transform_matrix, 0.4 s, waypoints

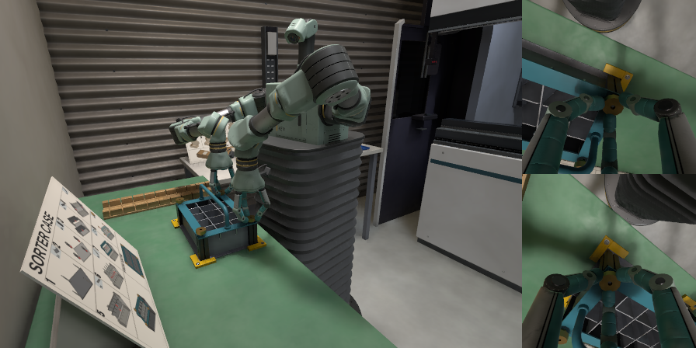R 358 -96 91, 0 0 -100, 7 100 0, 20, tips 0 -17 146, 16 9 145, -17 9 145. L 404 137 92, 0 0 -100, -67 74 0, 20, tips 0 23 146, 12 -8 144, -15 -7 144. Base. Camera 840 749 472, -59 -74 -32, -78 63 -3
right matrix: -0.998 0.068 0.003 0.358 0.068 0.998 0.003 -0.096 -0.003 0.003 -1.000 0.091; gripper: 0.020; thumb: 0.000 -0.017 0.146; index: 0.016 0.009 0.145; middle: -0.017 0.009 0.145
left matrix: -0.739 -0.674 0.000 0.404 -0.674 0.739 -0.004 0.137 0.003 -0.003 -1.000 0.092; gripper: 0.020; thumb: 0.000 0.023 0.146; index: 0.012 -0.008 0.144; middle: -0.015 -0.007 0.144
base: 0.000 0.000 0.000

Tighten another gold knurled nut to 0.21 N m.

right matrix: -0.985 -0.175 0.001 0.357 -0.175 0.985 0.003 -0.096 -0.001 0.003 -1.000 0.092; gripper: 0.022; thumb: 0.000 -0.019 0.146; index: 0.018 0.010 0.145; middle: -0.019 0.010 0.146
left matrix: -0.744 -0.668 0.001 0.403 -0.668 0.744 -0.005 0.137 0.003 -0.004 -1.000 0.092; gripper: 0.022; thumb: 0.000 0.025 0.146; index: 0.014 -0.009 0.144; middle: -0.017 -0.008 0.144
